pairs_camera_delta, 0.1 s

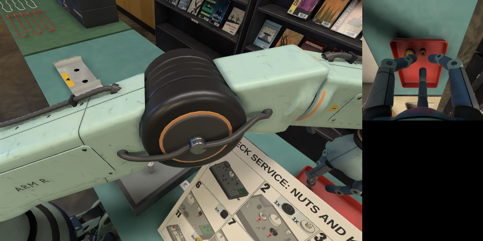R 335 142 460, -6 66 75, 98 -10 16, 28, tips 0 -23 147, 19 11 147, -19 11 147. Base. Camera 1295, 6 -66 -75

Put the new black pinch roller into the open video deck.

position x=-9 y=-28 z=-14 rotation rx=+0.1 ry=-0.7 rz=+0.0 grip=+1 thumb thumb_x=+0 thumb_y=+0 thumb_z=+0 index index_x=+0 index_y=+0 index_z=+0 middle middle_x=+0 middle_y=+0 middle_z=+0 | base forward=+0 left=+0 turn_left=+0.0
